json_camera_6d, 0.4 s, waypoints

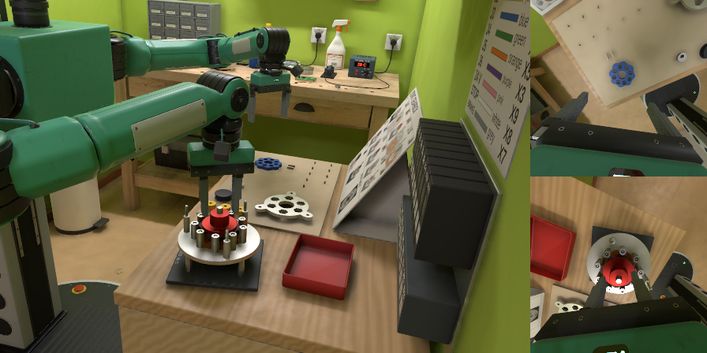R -83 56 797, -6 91 41, -96 6 -28, 46. L 9 -178 1257, -6 91 41, -79 20 -58, 110. Camera 503, 6 -91 -41
{"right": {"position": [-0.083, 0.056, 0.797], "rotation": [0.280, 0.405, -0.870, -0.958, 0.065, -0.278], "gripper": 0.046}, "left": {"position": [0.009, -0.178, 1.257], "rotation": [0.612, 0.358, -0.705, -0.788, 0.203, -0.581], "gripper": 0.110}}

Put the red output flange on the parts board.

{"right": {"position": [-0.084, 0.071, 0.804], "rotation": [0.281, 0.405, -0.870, -0.958, 0.067, -0.278], "gripper": 0.046}, "left": {"position": [0.009, -0.178, 1.257], "rotation": [0.612, 0.358, -0.706, -0.789, 0.203, -0.581], "gripper": 0.110}}
